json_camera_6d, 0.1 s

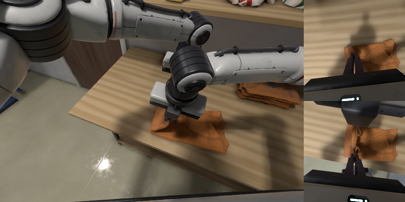R 61 59 452, -1 43 90, 94 32 -14, 6. L 101 -39 530, 0 50 87, 94 30 -17, 6. Base. Head -3 52. Camera 1295, 0 -62 -78
{"right": {"position": [0.061, 0.059, 0.452], "rotation": [0.346, -0.845, 0.408, 0.938, 0.316, -0.140], "gripper": 0.006}, "left": {"position": [0.101, -0.039, 0.530], "rotation": [0.344, -0.814, 0.468, 0.939, 0.300, -0.167], "gripper": 0.006}, "base": [0.000, 0.000, 0.000], "head": [-0.052, 0.901]}

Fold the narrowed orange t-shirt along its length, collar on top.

{"right": {"position": [0.058, 0.059, 0.452], "rotation": [0.337, -0.847, 0.410, 0.941, 0.310, -0.135], "gripper": 0.008}, "left": {"position": [0.097, -0.040, 0.531], "rotation": [0.337, -0.816, 0.470, 0.942, 0.295, -0.163], "gripper": 0.007}, "base": [0.000, 0.000, -0.008], "head": [-0.051, 0.901]}
